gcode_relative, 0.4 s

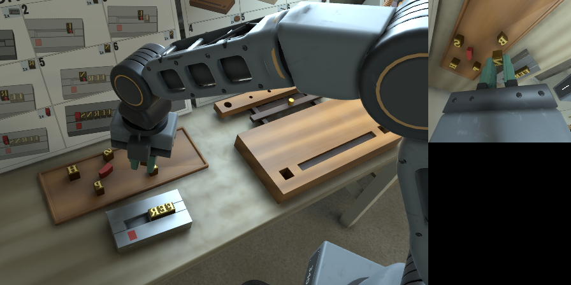R 523 -69 858, 0 0 -100, -96 -28 0, 16. Camera 332 273 1389, 14 -63 -76, -91 -39 15

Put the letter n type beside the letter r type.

G91 G1 X-9.5 Y22.8 Z0.6 A0.2 B0.4 C-14.7 S12.5
